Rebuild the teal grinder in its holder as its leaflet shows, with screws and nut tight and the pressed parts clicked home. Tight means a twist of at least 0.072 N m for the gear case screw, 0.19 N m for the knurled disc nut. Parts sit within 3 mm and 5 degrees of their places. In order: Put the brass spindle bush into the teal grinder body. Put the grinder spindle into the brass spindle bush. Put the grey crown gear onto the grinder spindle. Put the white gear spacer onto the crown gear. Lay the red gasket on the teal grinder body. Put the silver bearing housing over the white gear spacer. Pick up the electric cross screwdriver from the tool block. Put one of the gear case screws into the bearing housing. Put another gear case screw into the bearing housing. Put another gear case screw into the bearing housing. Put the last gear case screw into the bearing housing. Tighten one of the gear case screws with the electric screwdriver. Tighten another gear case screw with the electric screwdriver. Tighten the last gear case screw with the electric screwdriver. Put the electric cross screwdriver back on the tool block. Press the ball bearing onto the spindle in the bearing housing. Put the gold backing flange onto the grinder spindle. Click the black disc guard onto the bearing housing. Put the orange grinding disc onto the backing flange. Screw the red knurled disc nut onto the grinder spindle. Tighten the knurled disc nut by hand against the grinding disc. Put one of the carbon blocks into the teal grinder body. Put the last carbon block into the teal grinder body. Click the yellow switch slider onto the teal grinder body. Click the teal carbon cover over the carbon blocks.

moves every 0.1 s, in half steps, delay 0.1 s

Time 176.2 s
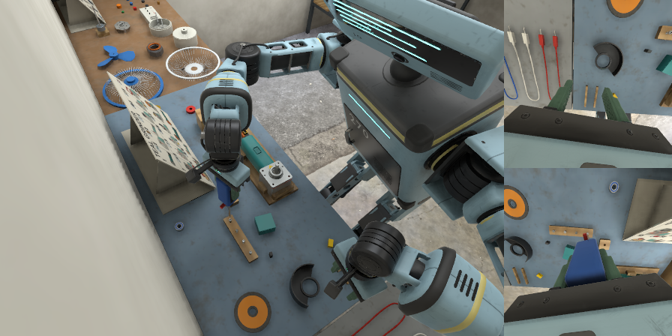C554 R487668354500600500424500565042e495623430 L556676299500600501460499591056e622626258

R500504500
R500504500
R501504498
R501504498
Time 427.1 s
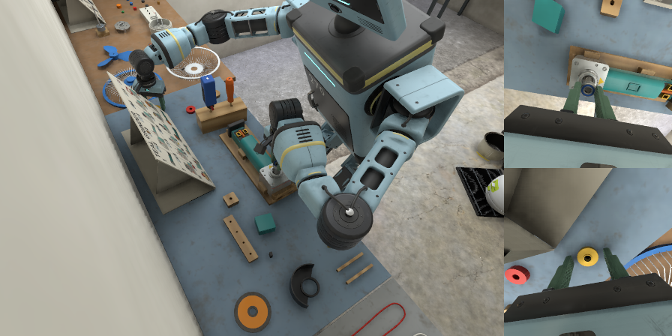C554 R403715482500600500400500508056e469646520 L523685390500600500450500587026e549636318

L500508500
L500510500
L500510500
L500510500
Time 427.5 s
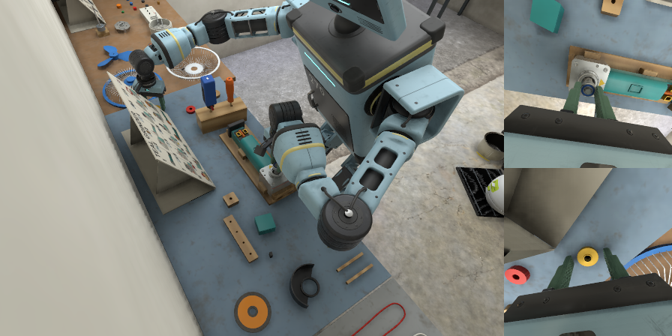C554 R403715482500600500400500508056e469646520 L523687390500600500450500587026e549638318

L500510500
L500510500
L500510500
L500510500e500498500
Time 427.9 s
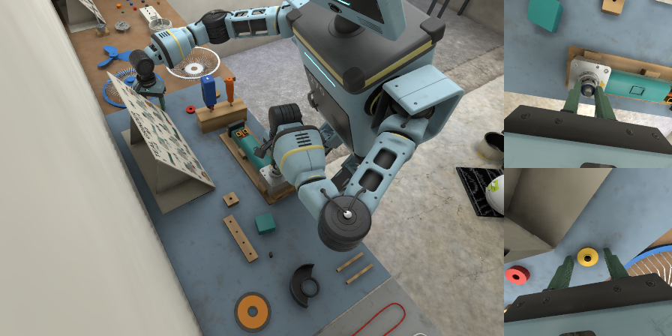C554 R403715482500600500400500508056e469646520 L523690390500600500450500586026e549639318

L500510500
L500510500
L500510500
L500508500
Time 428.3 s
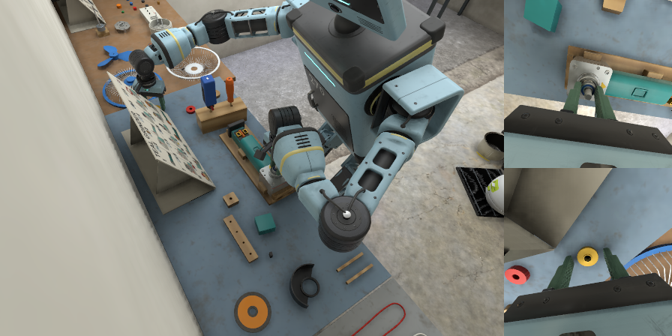C554 R403715482500600500400500508056e469646520 L523692390500600500450500586026e549639318

L500508500
hold
L500504500
hold
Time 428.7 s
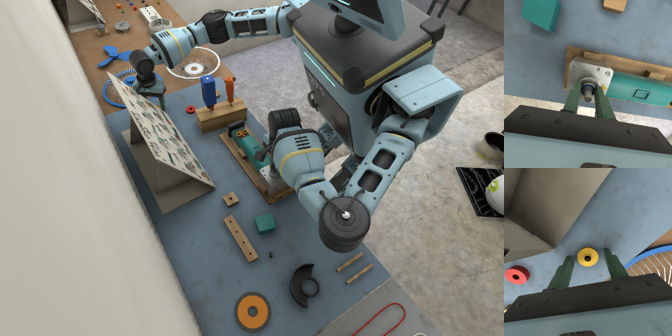C554 R403715482500600500400500508056e469646520 L523693390500600500450500586026e550640318

hold
L500500500
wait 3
R500500500500500500492 L500500500500500500515
L500500500500500500507
hold
